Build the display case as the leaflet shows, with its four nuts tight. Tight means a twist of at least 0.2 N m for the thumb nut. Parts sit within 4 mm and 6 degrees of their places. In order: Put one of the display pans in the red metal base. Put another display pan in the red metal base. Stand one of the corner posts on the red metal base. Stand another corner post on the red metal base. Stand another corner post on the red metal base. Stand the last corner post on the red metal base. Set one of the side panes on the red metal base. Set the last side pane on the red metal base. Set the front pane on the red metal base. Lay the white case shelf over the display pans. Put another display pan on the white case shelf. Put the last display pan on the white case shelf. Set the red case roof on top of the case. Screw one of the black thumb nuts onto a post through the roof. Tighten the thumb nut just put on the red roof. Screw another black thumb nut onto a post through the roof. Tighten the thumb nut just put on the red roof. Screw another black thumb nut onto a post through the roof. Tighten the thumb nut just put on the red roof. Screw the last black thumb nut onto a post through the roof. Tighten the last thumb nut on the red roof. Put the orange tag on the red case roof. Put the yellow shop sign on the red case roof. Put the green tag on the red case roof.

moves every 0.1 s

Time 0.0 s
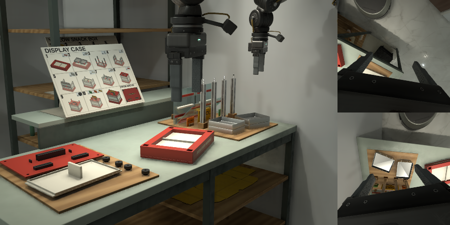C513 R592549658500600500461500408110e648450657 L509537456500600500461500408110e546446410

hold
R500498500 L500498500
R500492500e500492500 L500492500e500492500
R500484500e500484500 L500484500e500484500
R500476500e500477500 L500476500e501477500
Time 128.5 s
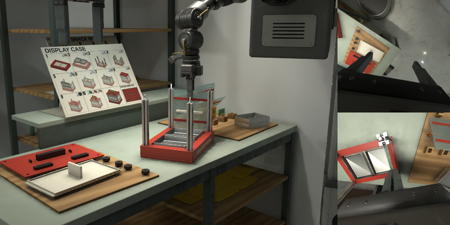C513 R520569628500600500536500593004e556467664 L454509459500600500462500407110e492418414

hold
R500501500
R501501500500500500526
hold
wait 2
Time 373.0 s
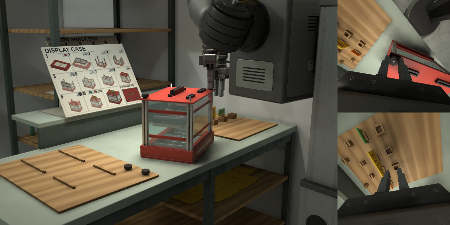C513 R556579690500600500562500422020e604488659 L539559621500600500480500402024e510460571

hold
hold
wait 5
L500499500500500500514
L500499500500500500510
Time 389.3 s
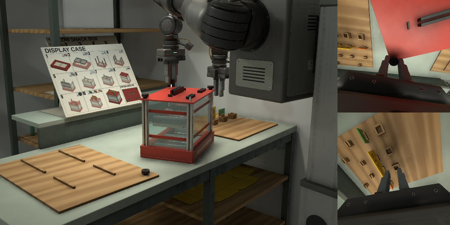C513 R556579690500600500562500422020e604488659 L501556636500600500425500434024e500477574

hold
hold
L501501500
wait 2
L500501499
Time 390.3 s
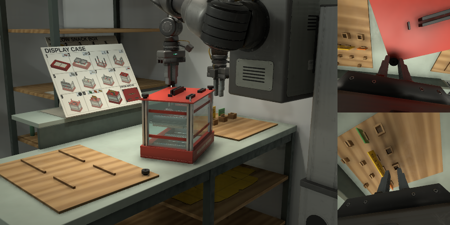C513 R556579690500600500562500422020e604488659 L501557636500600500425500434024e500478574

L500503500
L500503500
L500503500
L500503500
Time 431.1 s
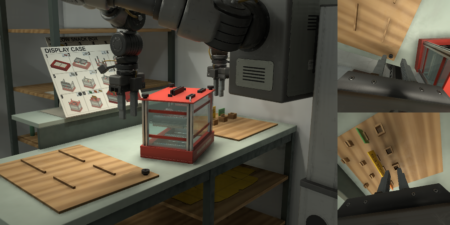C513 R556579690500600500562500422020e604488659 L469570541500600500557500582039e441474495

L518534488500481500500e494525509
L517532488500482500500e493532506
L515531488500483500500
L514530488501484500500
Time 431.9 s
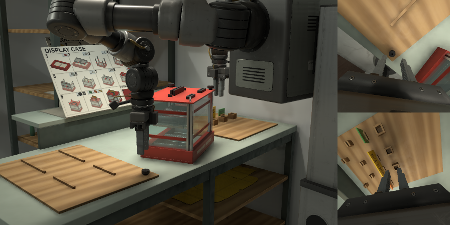C513 R556579690500600500562500422020e604488659 L480594533500600500518500598039e438495501

L505525495500496500500e499529498
L502522498500498500500
L500516499
L500511500
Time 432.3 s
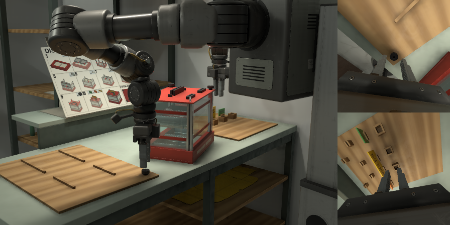C513 R555579690500600500562500422020e604488659 L481603531500600500514500599039e438504500

hold
hold
hold
hold
L500504500
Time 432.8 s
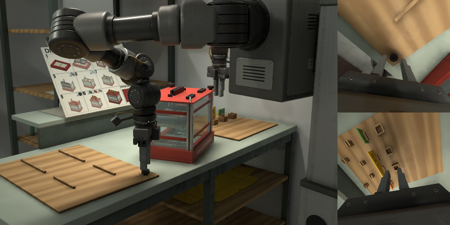C513 R556579690500600500562500422020e604488659 L481604532500600500514500599039e438505500

L501507500
L501510500
L500509501
L500509501
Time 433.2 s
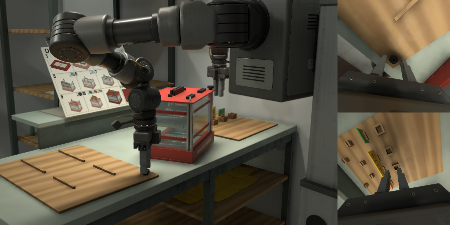C513 R556579690500600500562500422020e604488659 L481608532500600500514500599039e439508501

L501507500
L501504500
hold
hold
L500500500500500500495
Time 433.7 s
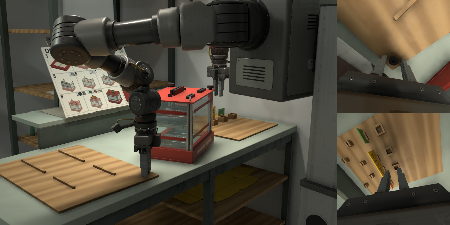C513 R556579690500600500562500422020e604488659 L481610532500600500514500599039e439509501

hold
hold
L500500500500500500495
hold
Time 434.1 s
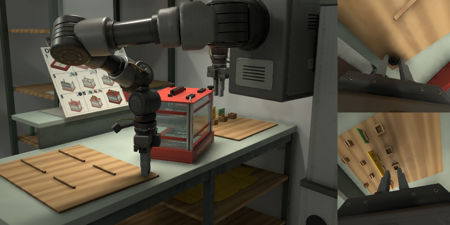C513 R556579690500600500562500422020e604488659 L481610532500600500514500599029e439509501

L500500500500500500495
hold
L500500500500500500495
hold
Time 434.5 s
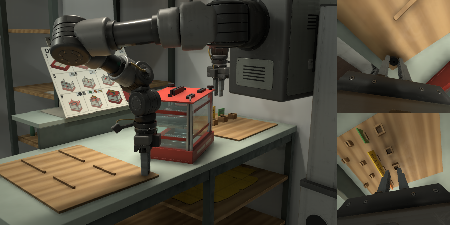C513 R556579690500600500562500422020e604488659 L481610532500600500514500599023e439509501

hold
hold
L500500500500500500495
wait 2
L500494500
L500488500
L500482501500499500500
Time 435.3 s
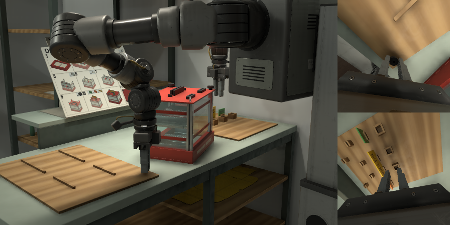C513 R555579690500600500562500422020e604488659 L481607532500600500513500599023e439508501

L500479501500497500500
L498478502500495500500
L496478503500492500500
L494476505500489500500
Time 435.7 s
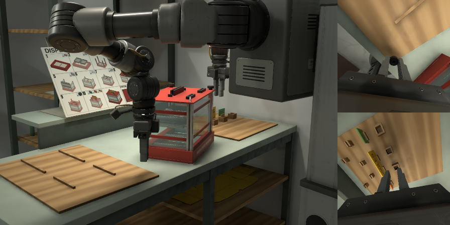C513 R556579690500600500562500422020e604488659 L480598533500600500505500600023e438502500

L494472506500487500500
L492467507500485500500e501470496
L491463508500484500500
L490460510499483500500
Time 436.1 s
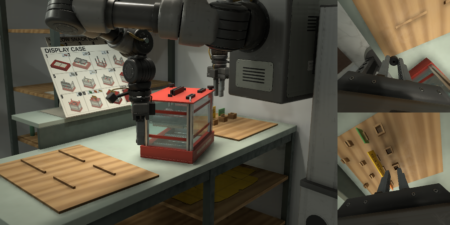C513 R556579690500600500562500422020e604488659 L477585536500600501484499599023e438491498

L490458512499482500500
L490459512500481499500
L491461512500482500500
L491462511500483500500e506472495
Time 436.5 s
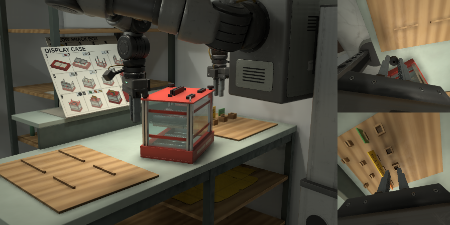C513 R556579690500600500562500422020e604488659 L473569541500600501460499592023e440479495

L492463510499483500500e508467497
L494466509500484500500e510467497
L496471509500486500500e509473499
L500475509500488500500e508480502
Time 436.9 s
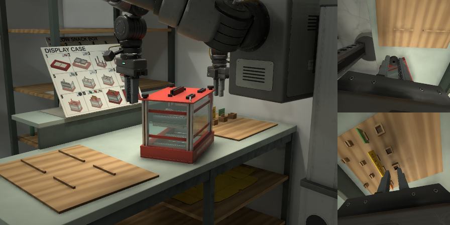C513 R556579690500600500562500422020e604488659 L471556544500600500442500581023e443467494

L504480509500488500500e507485505
L510486508500488500500e506488509
L515489508500489500500
L521494509500489499500
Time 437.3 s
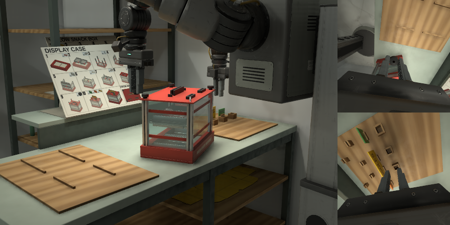C513 R555579690500600500562500422020e604488659 L475550548500600501430499571023e446462497

L526497510500488499500
L532498512500487500500
L538499514500486500500
L543500515500484499500e517488542
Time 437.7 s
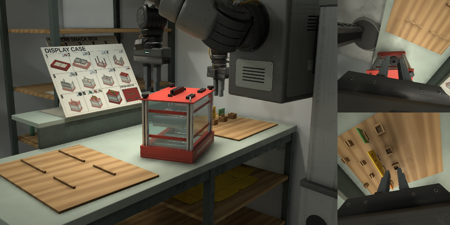C513 R555579690500600500562500422020e604488659 L488550553500600500418499557023e449458508

L545502515500483499500e520488544
L542501514500483499500
L539500514500484499500
L534499513500486500500
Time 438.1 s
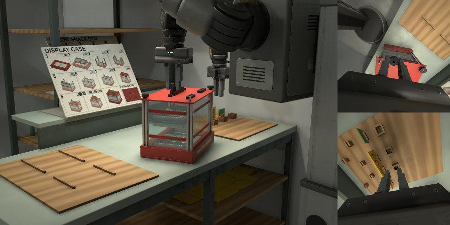C513 R556579690500600500562500422020e604488659 L505550558500600500407500537023e458454525

L530500512500489500500
L525500510500491500500
L520501507500492499500
L515503505500494499500
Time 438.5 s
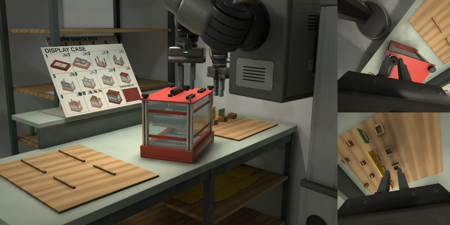C513 R556579690500600500562500422020e604488659 L514550562500600500403500525023e465452535

L510506504501496500500
L505507502501498500500
L502507500
hold
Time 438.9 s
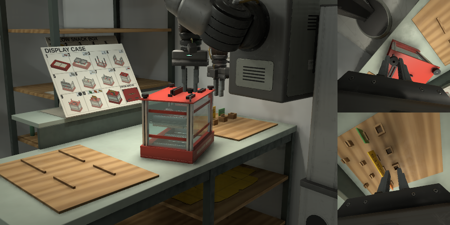C513 R556579690500600500562500422020e604488659 L516553563500600501403500522023e467454539

L500502500
hold
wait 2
L500502500
L501504500
